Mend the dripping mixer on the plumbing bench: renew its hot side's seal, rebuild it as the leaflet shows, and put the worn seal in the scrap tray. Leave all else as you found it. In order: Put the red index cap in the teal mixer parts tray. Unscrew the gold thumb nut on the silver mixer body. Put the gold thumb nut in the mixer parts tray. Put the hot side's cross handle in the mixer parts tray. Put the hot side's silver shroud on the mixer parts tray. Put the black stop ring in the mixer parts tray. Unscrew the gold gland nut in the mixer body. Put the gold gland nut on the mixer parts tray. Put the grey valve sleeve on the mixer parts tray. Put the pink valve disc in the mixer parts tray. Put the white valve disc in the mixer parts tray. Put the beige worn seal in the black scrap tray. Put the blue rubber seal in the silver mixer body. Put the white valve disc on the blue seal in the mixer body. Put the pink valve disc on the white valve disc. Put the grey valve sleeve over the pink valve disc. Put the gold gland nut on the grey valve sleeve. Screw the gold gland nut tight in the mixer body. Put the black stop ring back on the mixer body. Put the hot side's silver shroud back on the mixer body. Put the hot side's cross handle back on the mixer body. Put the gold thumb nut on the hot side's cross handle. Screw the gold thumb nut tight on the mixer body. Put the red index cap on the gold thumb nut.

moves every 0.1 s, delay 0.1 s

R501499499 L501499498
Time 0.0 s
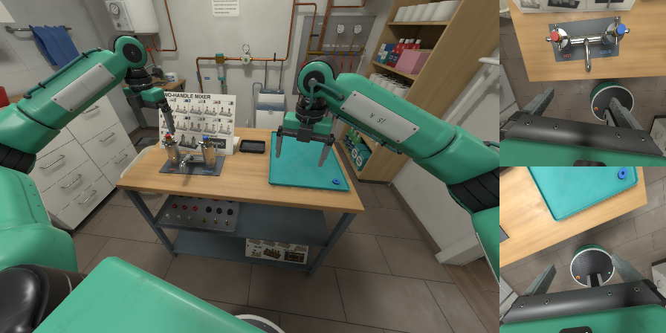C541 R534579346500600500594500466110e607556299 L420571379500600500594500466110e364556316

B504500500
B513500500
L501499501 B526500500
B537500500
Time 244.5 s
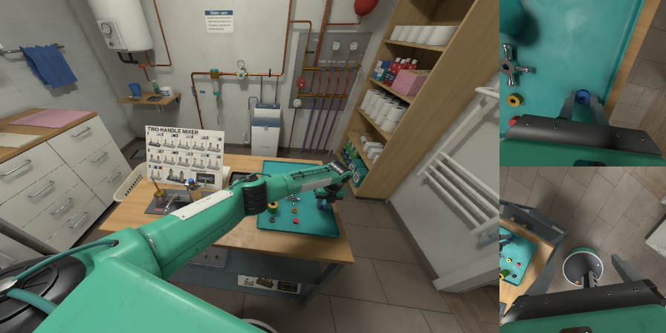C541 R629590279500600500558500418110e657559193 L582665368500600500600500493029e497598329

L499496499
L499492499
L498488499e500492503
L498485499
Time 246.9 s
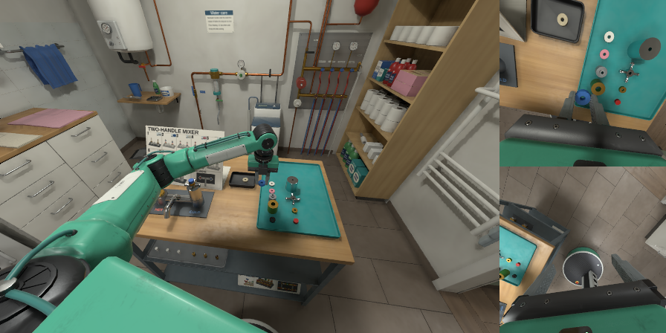C541 R629590279500600500558500418110e657559193 L508628371500600501600500493029e422592348

L445490502
L445489503e454488486
L445489503
L445490503
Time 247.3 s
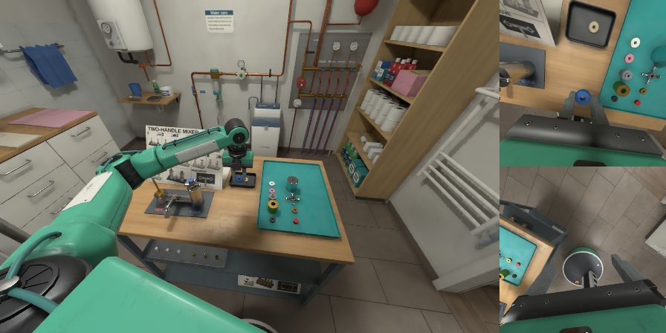C541 R629590279500600500558500418110e657559193 L484624372500600501600500493029e401589342

L445490502
L445491502
L445492502
L445493502
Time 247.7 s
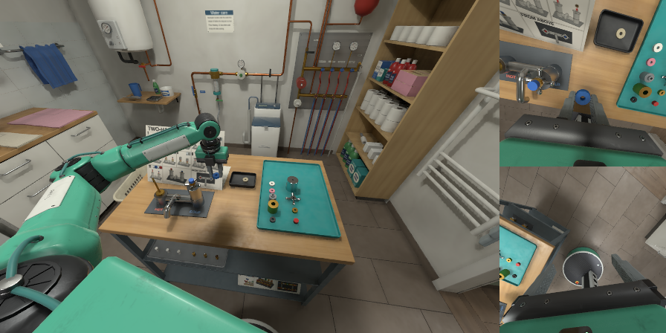C541 R629590279500600500558500418110e657559193 L461620374500600500600500493029e382584332

L445494502
L445496502
L448498502
L451499502
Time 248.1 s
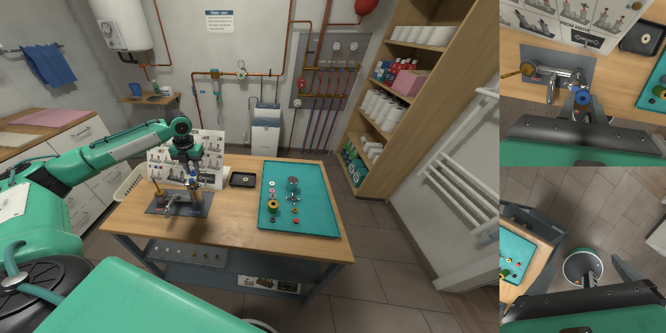C541 R629590279500600500558500418110e657559193 L438618375500600500600500493029e367578319

L454499502
L455499502
L455499502
L455499501
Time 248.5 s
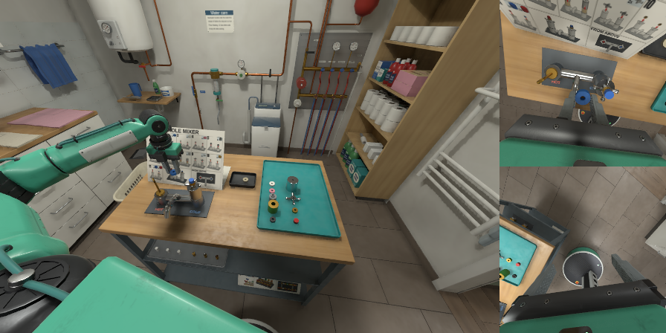C541 R629590279500600500558500418110e657559193 L418618376500600500600500493029e357572308

L456499501
L459499501
L466502501
L475505500
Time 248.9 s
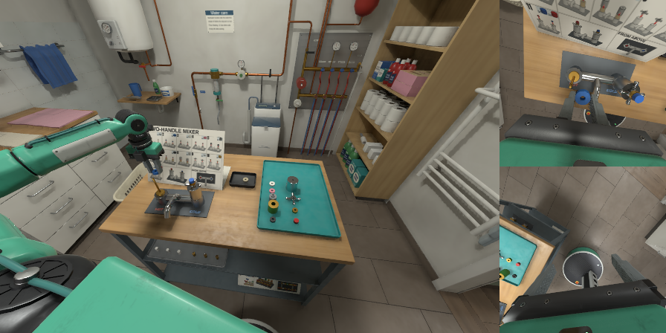C541 R629590279500600500558500418110e658559194 L400618377500600500600500493029e352566298

L485509500
L493512500
L498512500
L499509499
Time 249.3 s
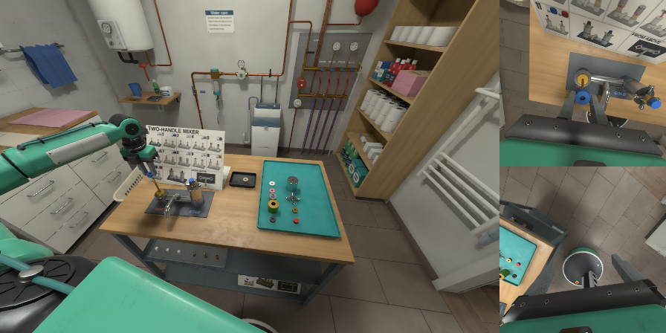C541 R629590279500600500558500418110e658559194 L394623377500600500600500493029e350564295

L500505498
L500502498
hold
hold
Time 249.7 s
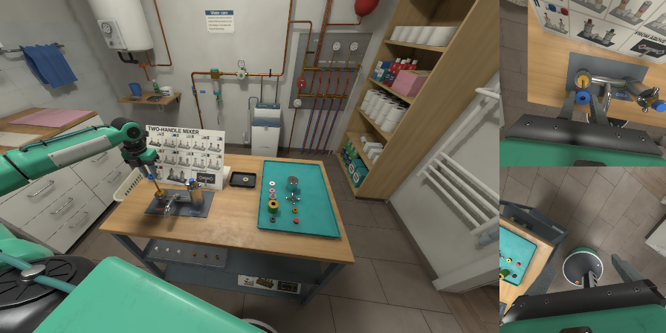C541 R629590279500600500558500418110e658559194 L394625377500600500600500493029e350565295

hold
hold
L501499499
L502499499
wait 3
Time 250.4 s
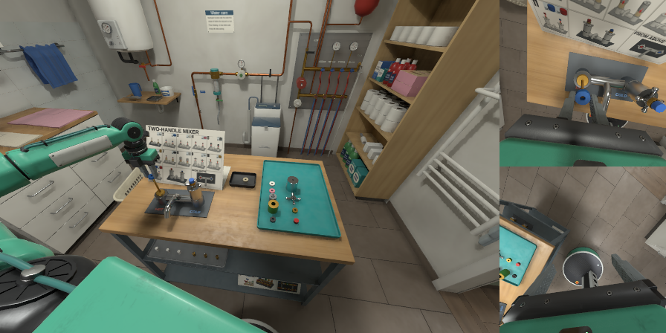C541 R629590279500600500558500418110e658559194 L395625377500600500600500493029e350565295

L500500499
L500501499
L501502498
L501502498
L500503499
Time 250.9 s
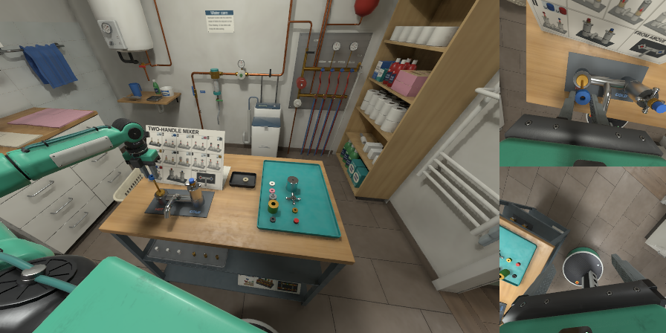C541 R629590279500600500558500418110e658559194 L395626377500600500600500493029e350565295

L500503499
L500503499
L500504498
L500506498
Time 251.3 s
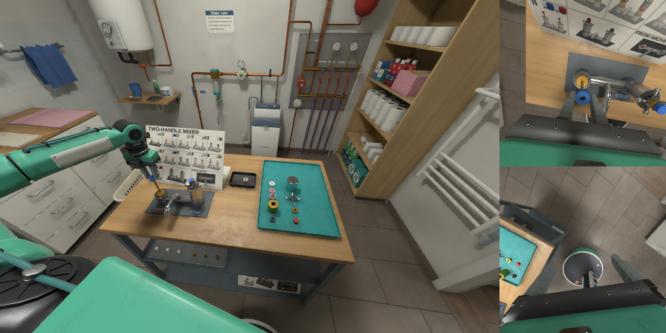C541 R629590279500600500558500418110e658559194 L395627377500600501600500493029e350565296

L500507498
L500508498
L500510498
L500510499
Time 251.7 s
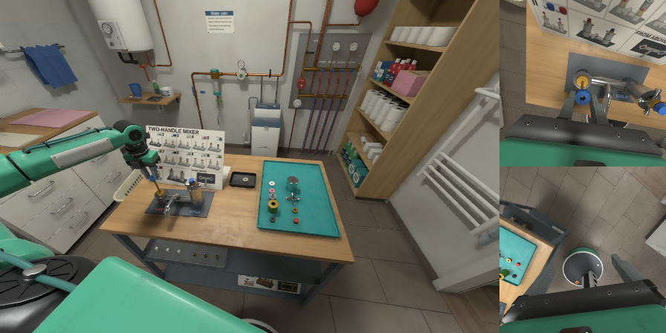C541 R629590279500600500558500418110e657559194 L395627378499600501600501493029e350565296

L501511499
L501506499
hold
hold
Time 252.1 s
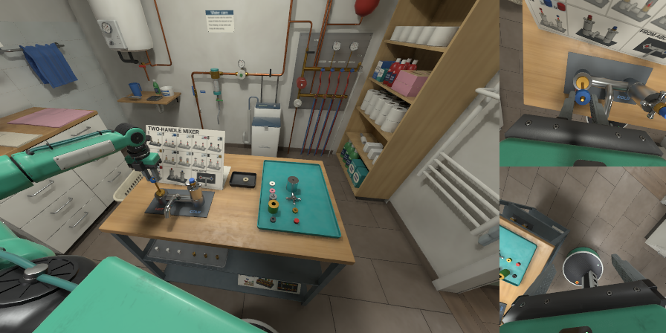C541 R629590279500600500558500418110e658559194 L395630377500600500600500493029e351565296

hold
L501501498
L501505498
L501508499
L501509499
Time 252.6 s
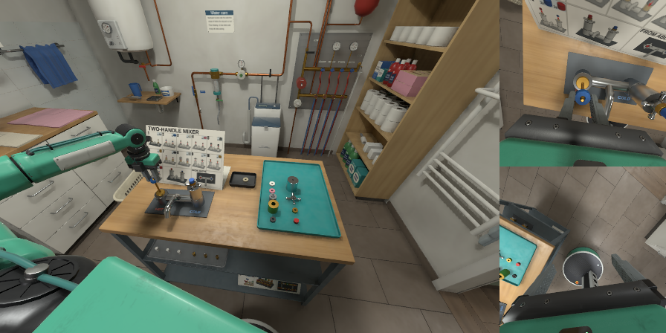C541 R629590279500600500558500418110e658559194 L395631377499600500600501493029e351565296

L501509499
L501509498
L501510498
L501510499
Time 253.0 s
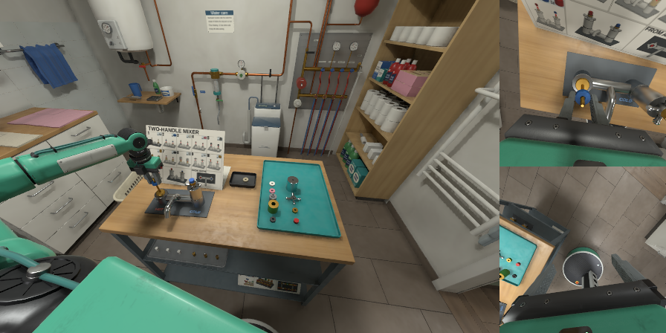C541 R629590279500600500558500418110e658559194 L395635377500600500600500493029e351566296

L501509499
L501509498
L501510498
L501510498
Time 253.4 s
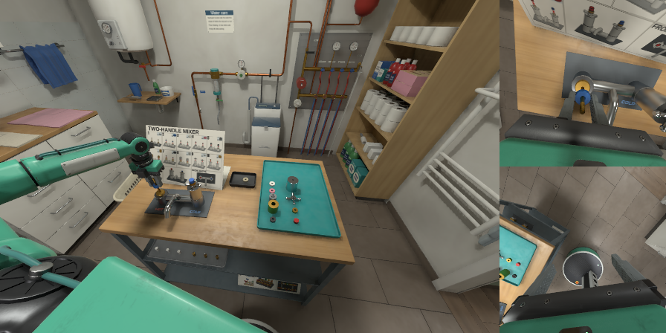C541 R629590279500600500558500418110e658559194 L395640377499600500600501493029e351567297

L501510499
L501510498
L501510499
L501509499
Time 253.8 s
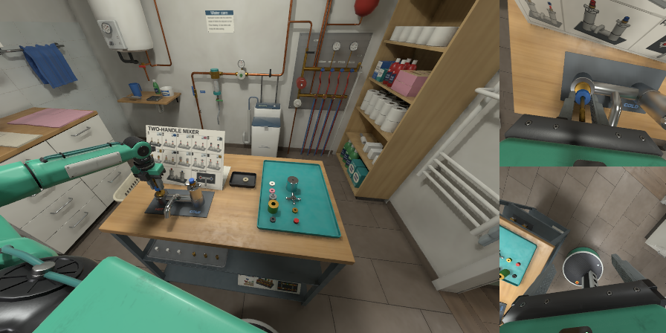C541 R629590279500600500558500418110e658559194 L395644377499600500600501493029e351568297

L500507499
L500505498
L500503499
L500502499
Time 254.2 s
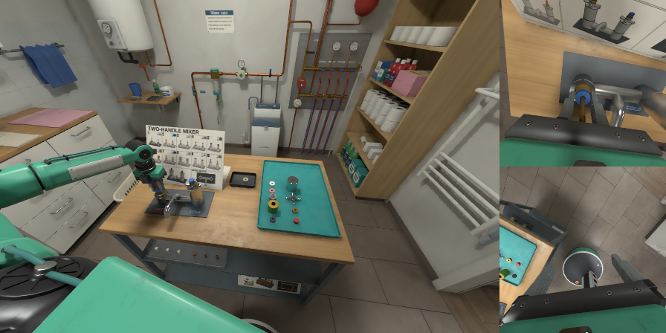C541 R629590279500600500558500418110e658559193 L395647377500600500600500493029e352569298

L501502499
L501502499
L501502499
L501502499
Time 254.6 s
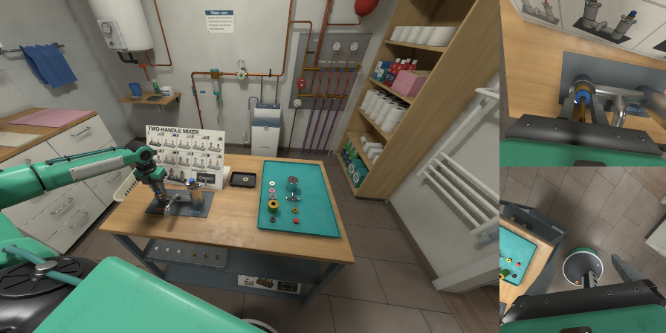C541 R629590279500600500558500418110e658559194 L395649377500600500600500493029e352569298

hold
hold
L500500499
L500499499500500500517
hold
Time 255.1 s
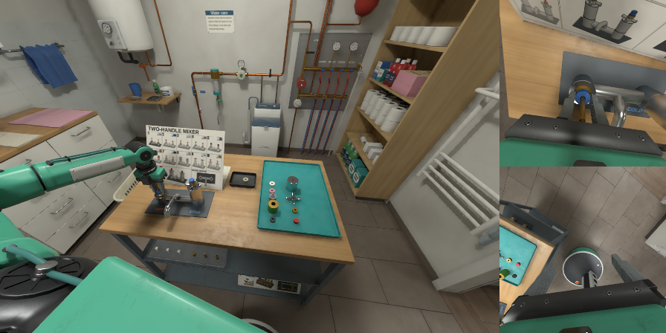C541 R629590279500600500558500418110e658559194 L395649377500600500600500493030e352569298

hold
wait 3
L500495499
L500490499
L500482499
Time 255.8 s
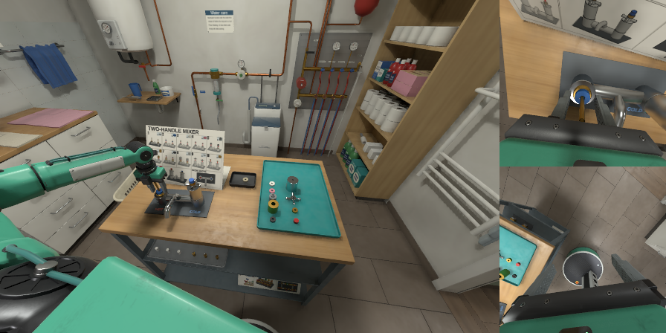C541 R629590279500600500558500418110e658559194 L395648377500600500600500493046e352569298

L500476499
L500473499
L500472500
L500472499
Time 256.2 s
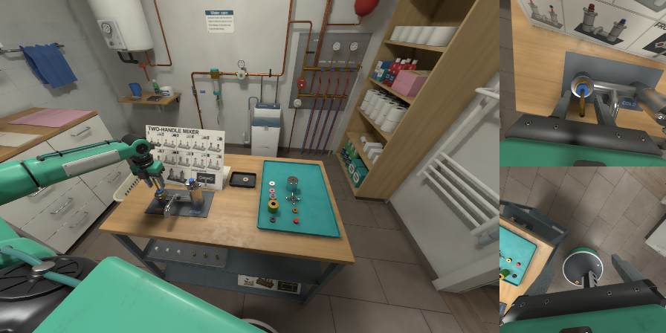C541 R629590279500600500558500418110e658559194 L395639377500600500600500493046e351567297

L500472498
L500472498
L501472499
L506477501
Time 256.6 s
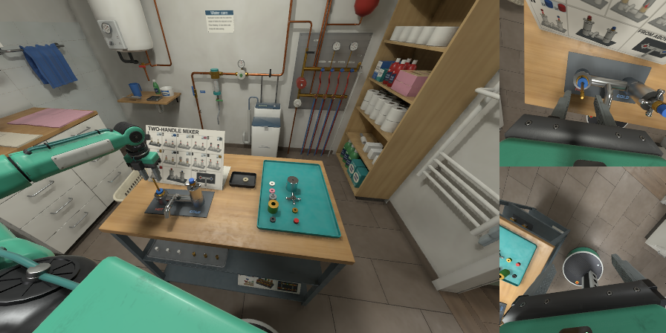C541 R629590279500600500558500418110e658559194 L395627377500600500600500493046e350565295

L513482502
L524490504e508507516
L534496506
L543499508
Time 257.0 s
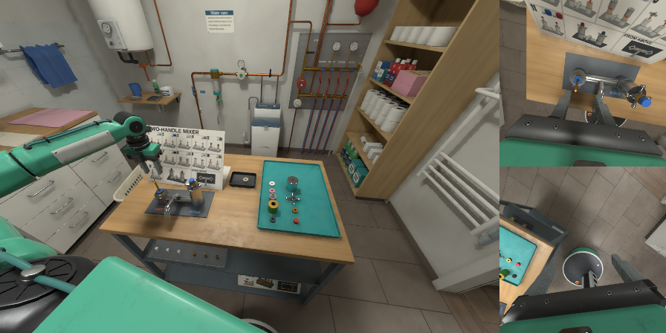C541 R629590279500600500558500418110e658559194 L400620378500600500600500493046e352567299

L550500510e522519534
L553499511
L553499510
L553500509
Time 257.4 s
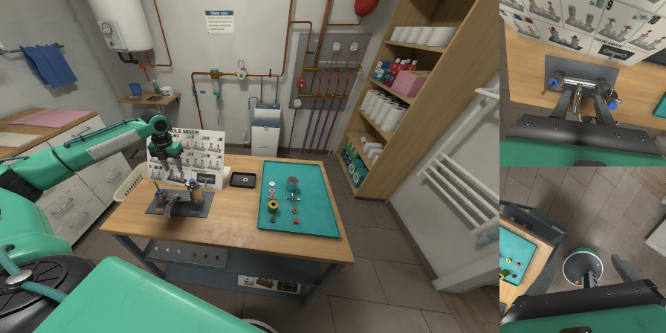C541 R629590279500600500558500418110e658559193 L421620383500600500600500493046e361574312

L554501509
L554502510
L553503510e538511532
L552505510
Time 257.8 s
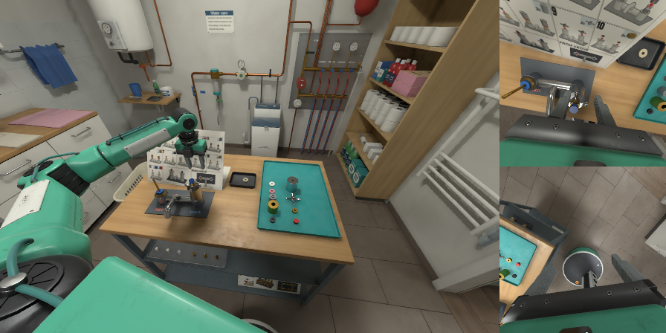C541 R629590279500600500558500418110e657559193 L444621387500600500600500493046e375582327

L552507509
L551510509
L550512509
L550514509
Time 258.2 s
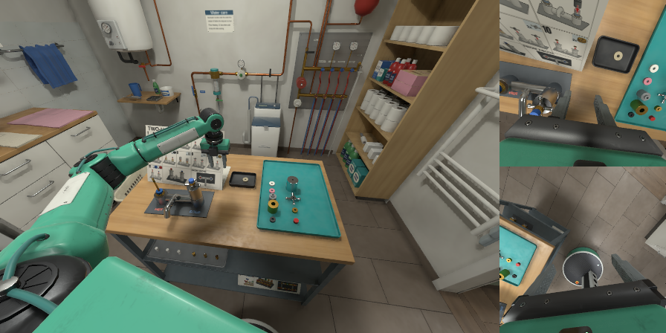C541 R629590279500600500558500418110e657559193 L466624392499600500600501493046e392585338

L550516509
L550516509
L550516509e547505513
L550516509
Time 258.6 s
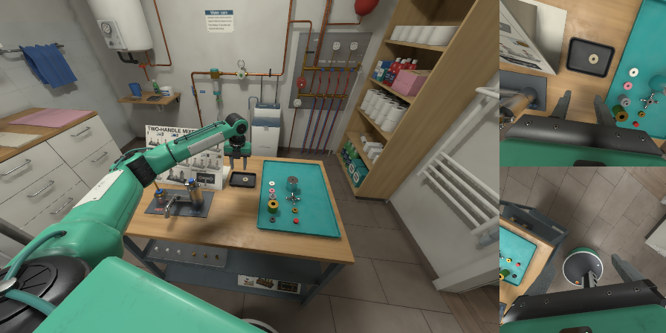C541 R629590279500600500558500418110e657559193 L488631396499600500600501493046e411590346

L550515509
L550515510
L548516510
L543518509
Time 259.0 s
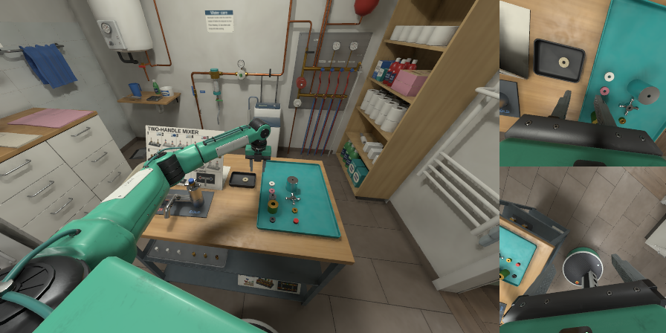C541 R629590279500600500558500418110e657559193 L510638401499600500600501493046e433591349

L536521507
L525526505
L514531503
L504529501e512508496
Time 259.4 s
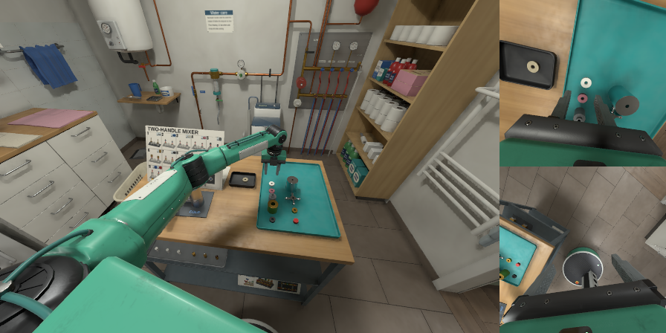C541 R629590279500600500558500418110e657559193 L526647404499600500600501493046e451593349

L499523500
L498515500
L499510499
L499506499
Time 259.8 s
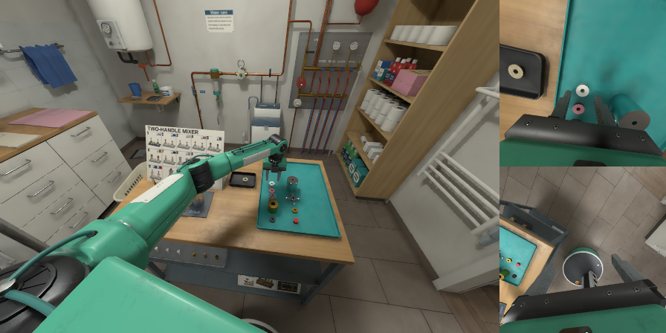C541 R629590279500600500558500418110e657559193 L527658404499600500600501493046e454597347

L498504499
L498503499
L498502500
L499502499
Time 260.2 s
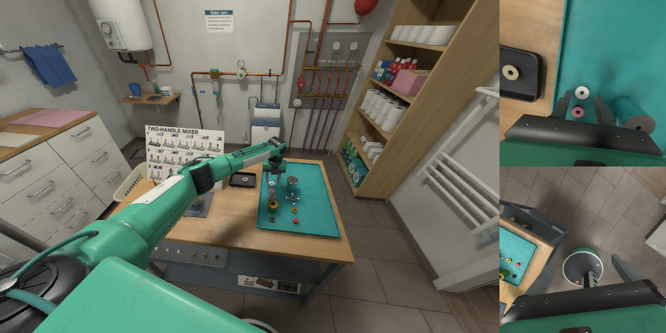C541 R629590279500600500558500418110e657559193 L527660404500600500600500493046e454598347

L499502499
hold
hold
hold
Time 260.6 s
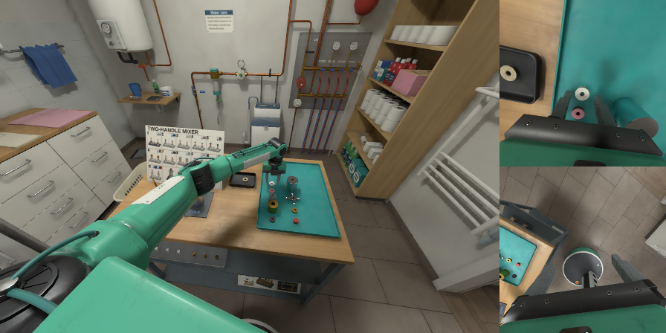C541 R629590279500600500558500418110e657559193 L527661404500600500600500493046e454598347

hold
hold
L498499500
L497499500
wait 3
L499503499
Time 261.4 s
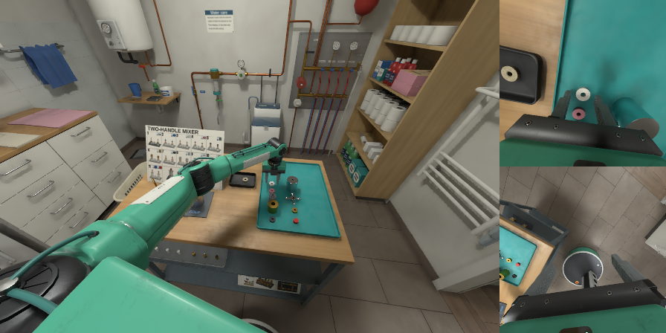C541 R629590279500600500558500418110e657559193 L527661405500600500600500493046e454598347

L499506499
L498507499
L498505500
L498504500
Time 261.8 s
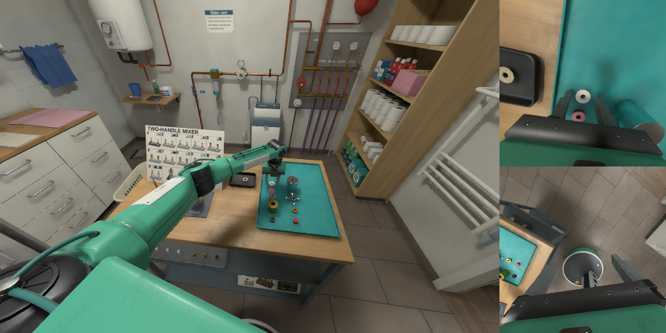C541 R629590279500600500558500418110e657559193 L527664405500600500600500493046e454599346

L499503499
L499502499
hold
hold
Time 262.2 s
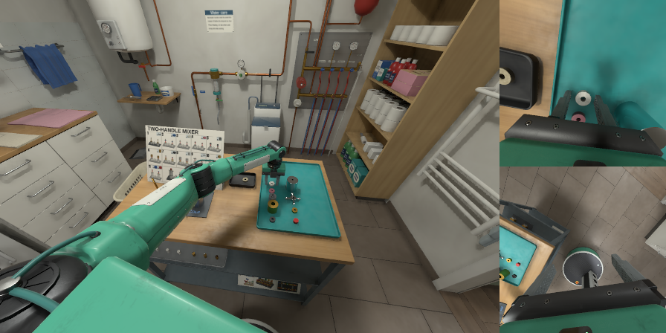C541 R629590279500600500558500418110e657559193 L527665405500600500600500493046e455600346

L499499499500500500494
hold
hold
L498499499500500500494
hold
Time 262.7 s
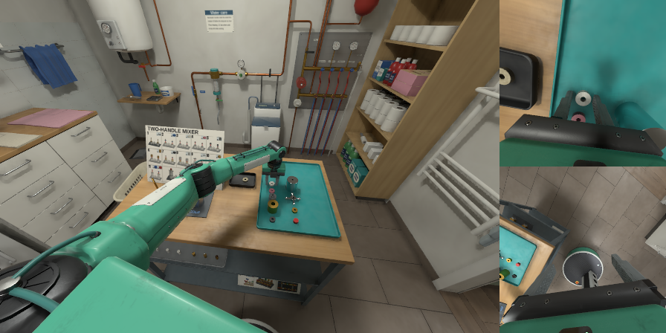C541 R629590279500600500558500418110e657559193 L527666405499600500600501493040e455600346

L499499499500500499494
hold
L499499499500500500494
hold
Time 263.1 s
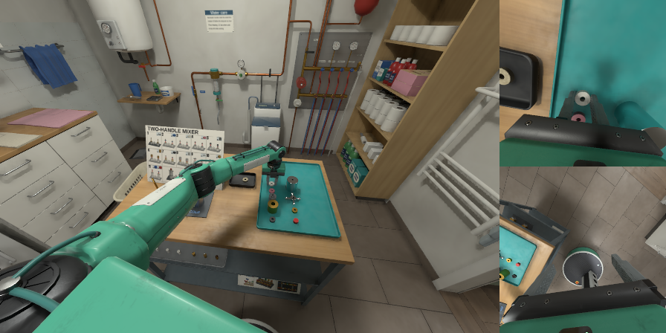C541 R629590279500600500558500418110e657559193 L527666405500600500600500493029e455600346

hold
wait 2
L498496500
L498492499
L498489499
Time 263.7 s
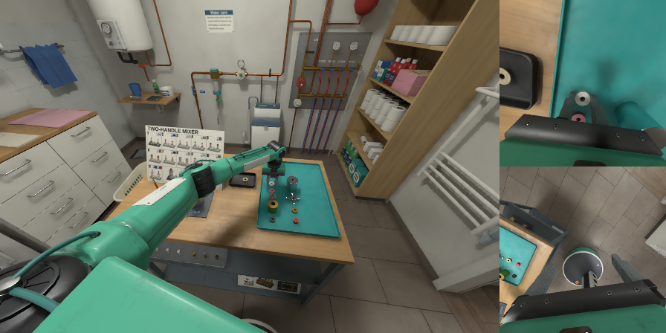C541 R629590279500600500558500418110e657559193 L527665405500600500600500493029e455600346

L499486499
L499480500
L499474500
L497467499
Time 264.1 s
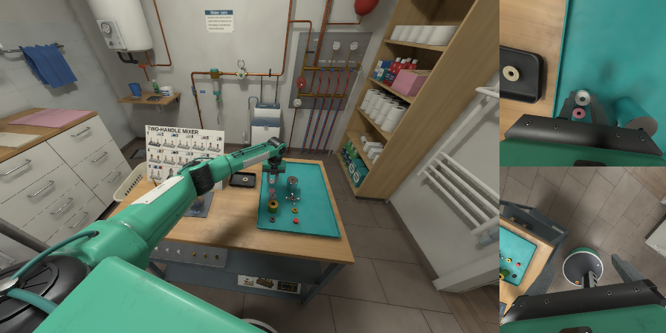C541 R629590279500600500558500418110e657559193 L527659405500600500600500493029e454598347

L495463498e493483506
L487465497
L478469495
L467476493
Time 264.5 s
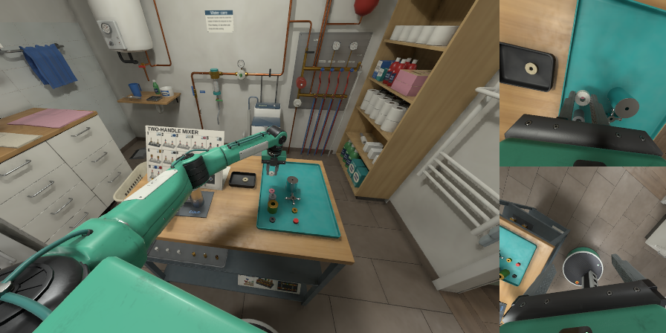C541 R629590279500600500558500418110e657559193 L524645404500600500600500493029e449592349

L458480492
L452483490
L450484489
L449484488e453495494
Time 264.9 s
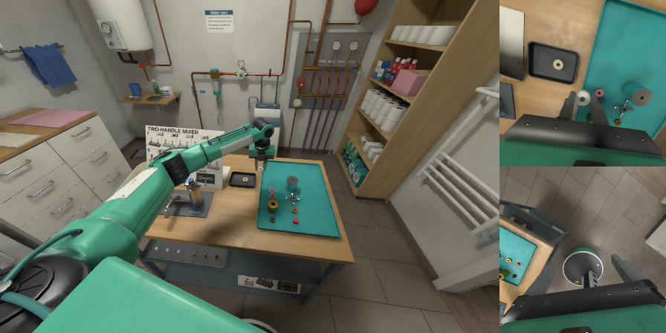C541 R629590279500600500558500418110e657559193 L508636401500600501600500493029e431591349

L449484489
L449484489
L448484489
L448484489
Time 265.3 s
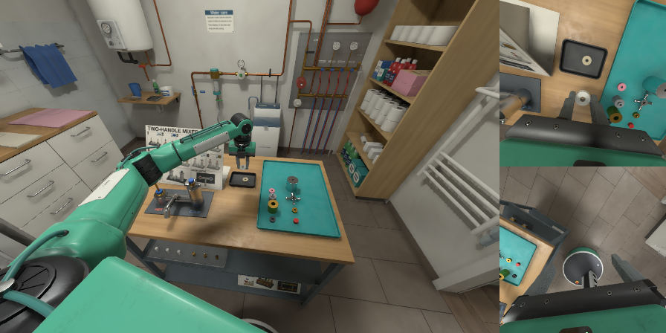C541 R629590279500600500558500418110e657559193 L487629396500600501600500493029e410589346

L449484489
L449486489e459488481
L448487489
L447489489
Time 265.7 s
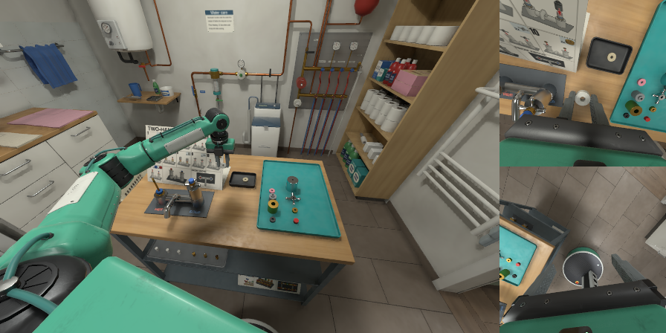C541 R629590279500600500558500418110e657559193 L466623392500600500600500493029e392585338

L447492488
L448494488
L449496488
L451497489
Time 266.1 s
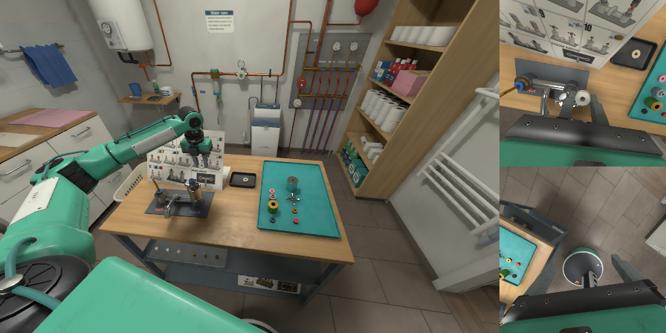C541 R629590279500600500558500418110e657559193 L444620387500600500600500493029e375581326

L453499490
L455500491
L456499490
L457499490
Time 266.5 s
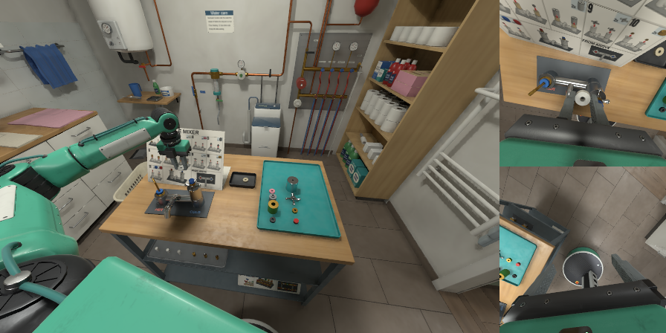C541 R629590279500600500558500418110e657559193 L423620383500600500600500493029e362575314

L457499490
L458499491
L462499492
L469501493
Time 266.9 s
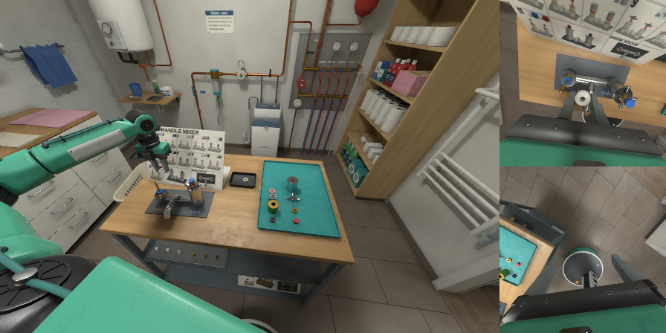C541 R629590279500600500558500418110e658559193 L405620379500600500600500493029e354569302

L477504494
L487509496
L494512498
L498511499
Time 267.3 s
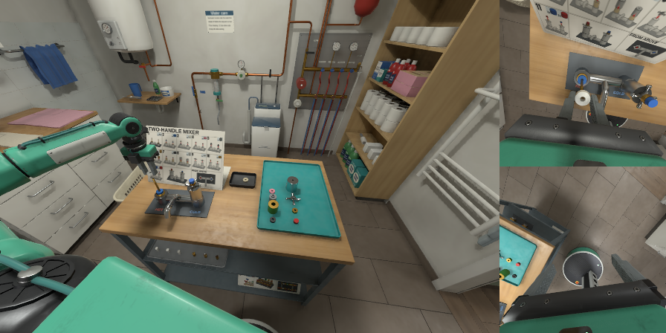C541 R629590279500600500558500418110e658559194 L395622377500600500600500493029e351565296

L500509499
L500505499
L500502499
hold
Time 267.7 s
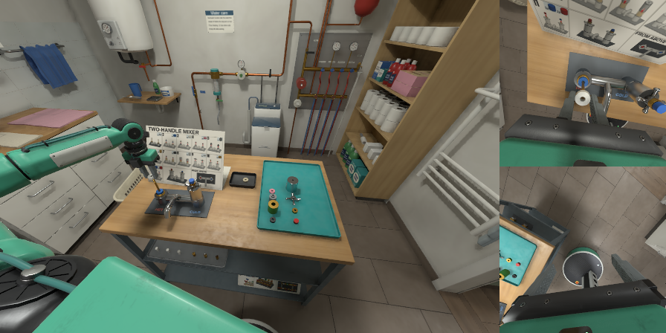C541 R629590279500600500558500418110e658559193 L394626377500600500600500493029e350565295

L501500499
hold
hold
hold
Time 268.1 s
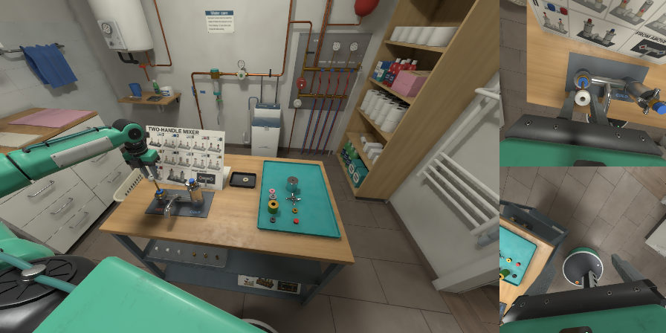C541 R629590279500600500558500418110e658559193 L394627377500600500600500493029e351565296

hold
hold
L501499498
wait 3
L500500499
L500502499
L500503499
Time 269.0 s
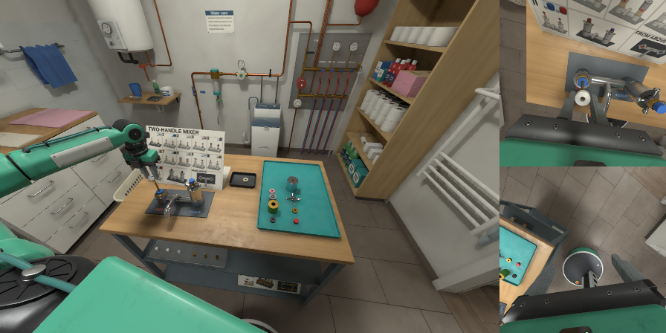C541 R629590279500600500558500418110e658559193 L395627377500600500600500493029e351565296

L500503499
L500503499
L500504499
L500505499
